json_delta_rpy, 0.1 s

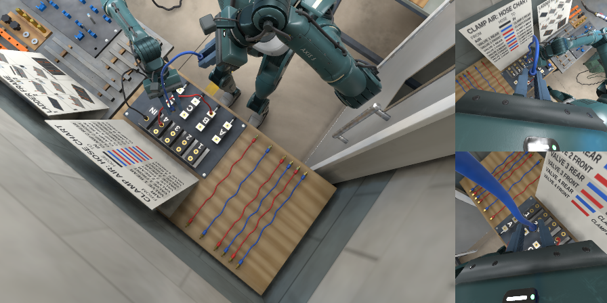R 493 21 278, 30 54 -79, 87 -49 -1, 29. L 408 115 592, 39 -47 -79, -76 -64 0, 14. Base. Camera 640 366 1208, -15 -12 -98, -62 79 0

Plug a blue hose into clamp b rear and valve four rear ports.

{"right": {"position": {"x": 0.7, "y": -0.8, "z": 1.5}, "grip": 0.25}, "left": {"grip": 0.00}}
